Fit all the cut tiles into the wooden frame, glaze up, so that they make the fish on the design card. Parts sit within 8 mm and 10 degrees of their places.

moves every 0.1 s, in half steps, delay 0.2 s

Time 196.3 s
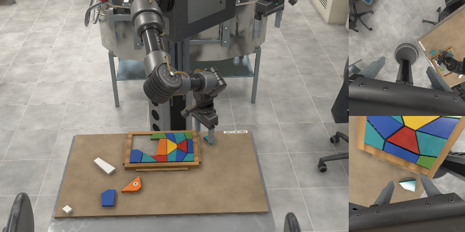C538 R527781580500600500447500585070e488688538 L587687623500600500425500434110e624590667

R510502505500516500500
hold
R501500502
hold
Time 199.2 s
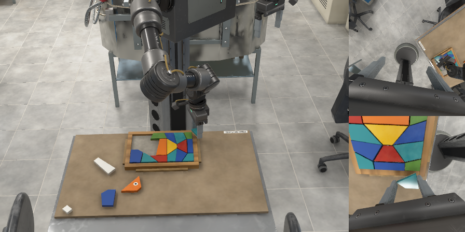C538 R516777583501600500474501596052e483685536 L587687623500600500425500434110e624590666

R367504503500520500500
R368506504500520500500
R381508504500518500500
R396508503500514500500
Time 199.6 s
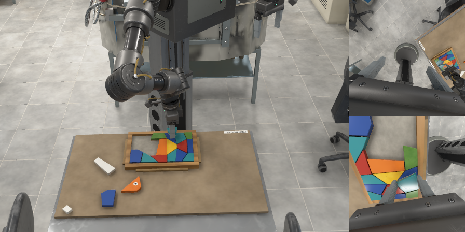C538 R489777583500600500487500599052e454685537 L586687622500600500425500434110e624590666

R425506502500510500500
R452504500500508500500
R480502499
hold
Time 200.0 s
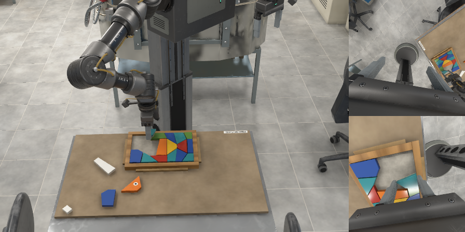C538 R467779584500600500498500600052e423678547 L586687623500600500425500434110e624590666

hold
hold
R498500501
hold
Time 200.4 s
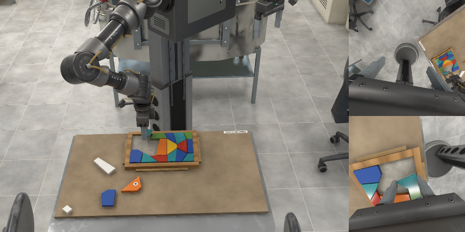C538 R465779584500600500499500600052e421678548 L587687623500600500425500434110e624590666

hold
R501504502
R501510502
R501516502
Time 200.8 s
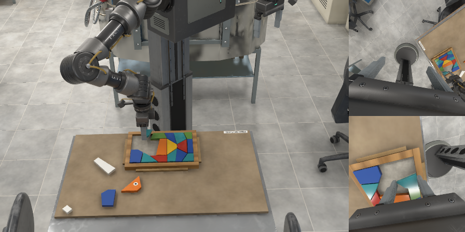C538 R465779584500600500499500600052e421678548 L586687623500600500425500434110e624590666

R500518500
R501518502
R504518505
R504512505
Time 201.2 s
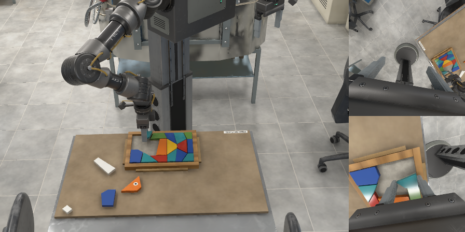C538 R465782584500600500499500600052e422679548 L586687623500600500425500434110e624590666

R503506503500498500514
R500502500500498500508
R500500500
hold
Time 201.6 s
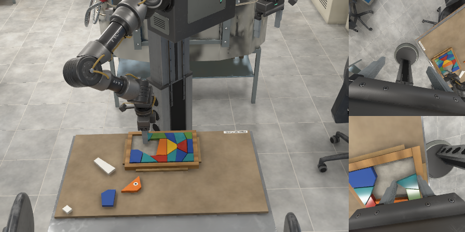C538 R466785585500600500499500600055e423681548 L586687623500600500425500434110e624590666

R500498500
R500490500
R499482498
R494480490500498500500
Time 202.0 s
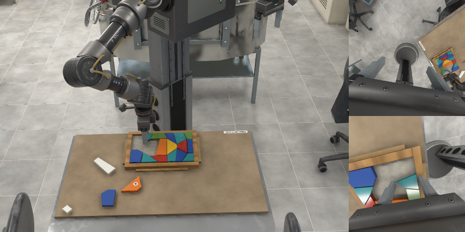C538 R466785585500600500499500600060e423681548 L586687623500600500425500434110e624590666

R482482476500494500483
R465486451500488500500
R449490427500480500500
R434494406500474500500
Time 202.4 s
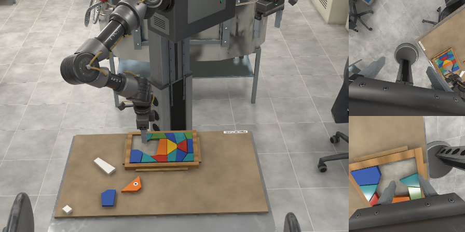C538 R464781582500600500497500600060e420678549 L587687623500600500425500434110e624590666

R425494393500472500500
R419496387499472498500
R420498384499470498500
R421500386500470500500
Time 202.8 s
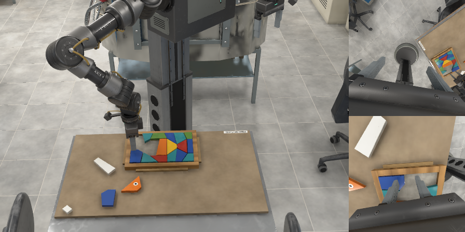C538 R452780566499600500481499598043e408666555 L586687623500600500425500434110e624590666

R421498386500470500500
R421500386500470500500
R419500387498470501500
R421500386498470501500
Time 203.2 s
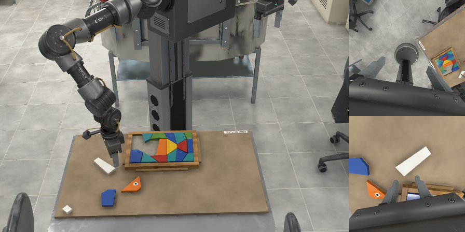C538 R437780543500600501462500592043e403660559 L586687623500600500425500434110e624590666

R421500389498470501500
R421502386498470501500
R422506390498470501500
R429510398498472501500e567548455
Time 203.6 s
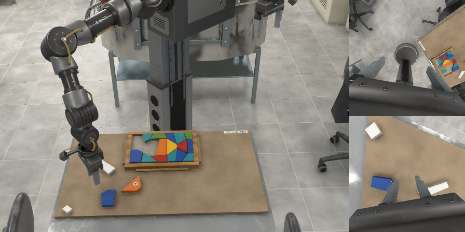C538 R420780520500600501443500582043e406662557 L586687623500600500425500434110e624590666

R439510412498476501500e575558452
R456504432498482501500
R470504460498490501500
R486504481
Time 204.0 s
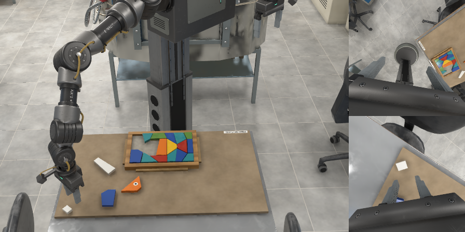C538 R406781500501600500429500570043e418672549 L586687623500600500425500434110e624590667

R495502494
hold
hold
hold
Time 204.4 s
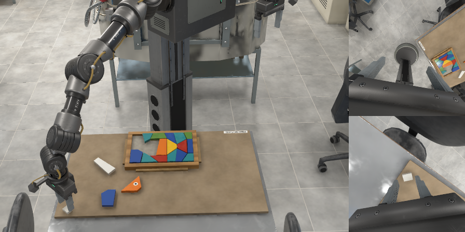C538 R402782494501600500426500567043e425679546 L586687623500600500425500434110e624590667

R500512500
R500524503
R500530503
R500526503
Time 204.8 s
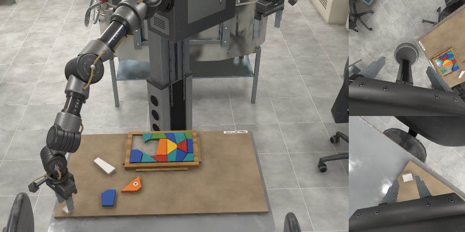C538 R402782494500600500426500567043e425679546 L586687623500600500425500434110e624590667

R500516500
R500506500500498500460
R500500500500498500460
R500500500500500500460
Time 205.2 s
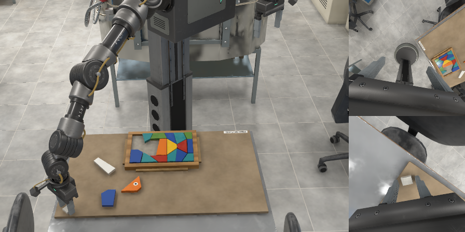C538 R402788495500600500426500567043e428685546 L586687623500600500425500434110e624590667

R501500502500500500469
hold
hold
R500498500
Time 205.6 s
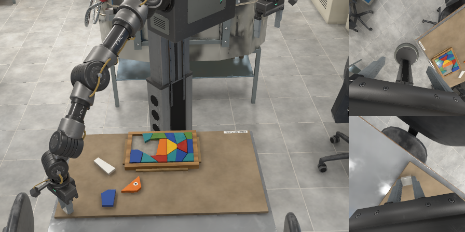C538 R402788494500600500425500567026e429685546 L586687623500600500425500434110e624590667

R500486500
R500472503
R506462510500498500500
R517460525500494500500
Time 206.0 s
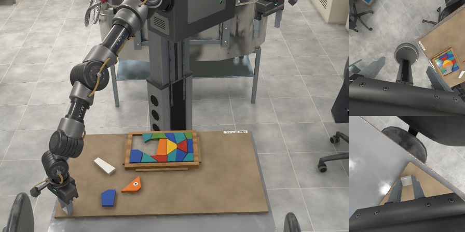C538 R402787495500600500425500566026e428684546 L586687623500600500425500434110e624590667

R532464549500488500500
R549468571500482500500
R565478592502474499500
R574486603502472499500
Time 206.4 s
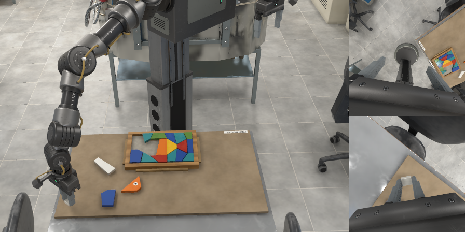C538 R405780499500600500423500563026e418671549 L586687622500600500425500434110e624590667

R579494609502470499500
R579500611502470499500
R579502611502470499500
R579502611502470499500
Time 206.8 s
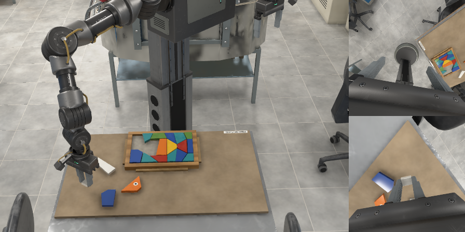C538 R419777518499600499412500548026e405661558 L586687623500600500425500434110e624590667

R576500611502470499500
R578502610502470499500
R578504610502470499500
R577506608502470499500
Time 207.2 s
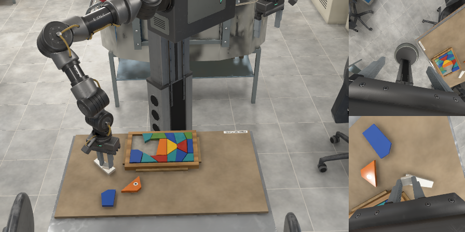C538 R434777540500600499404500529026e402658561 L586687623500600500425500434110e624590667

R570508601502472499500
R561510588501476502500
R543510561500484500500e536528471
R529508539500490500500e523520480
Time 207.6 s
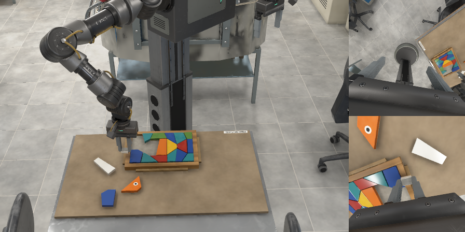C538 R449778561500600500400500509026e405663558 L586687623500600500425500434110e624590667

R515502517e513510491
hold
hold
hold
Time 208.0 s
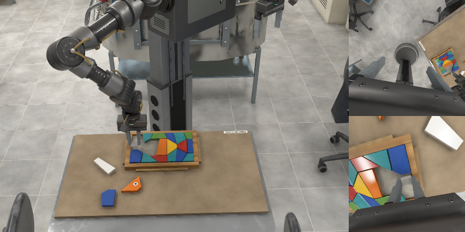C538 R456779570500600500400500501026e410668554 L587687623500600500425500434110e624590667

hold
R502504499
R502510499
R502516499
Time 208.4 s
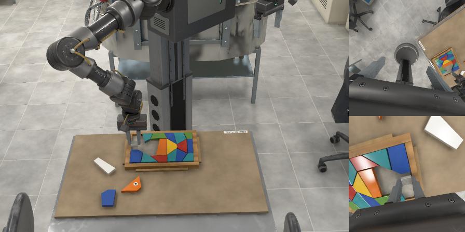C538 R456779570500600500400500501026e411667554 L586687623500600500425500434110e624590667

R500518500
R499518498
R497516497
R497512497
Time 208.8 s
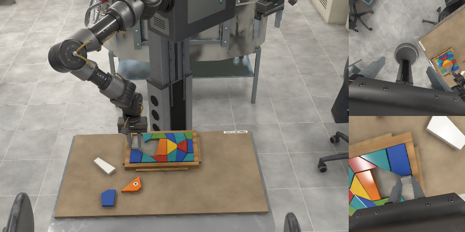C538 R456783570500600500400500501026e412670553 L586687623500600500425500434110e624590667

R499506498500500500514
R500502500500500500508
hold
hold
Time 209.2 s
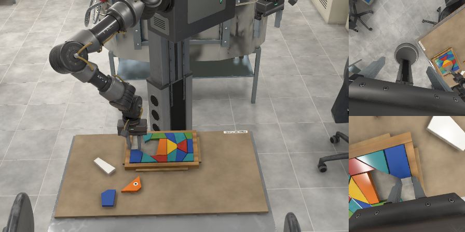C538 R456785569500600500400500501036e413670552 L586687623500600500425500434110e624590667

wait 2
R500498500
R500490500
R499482498
R497480487500504500500
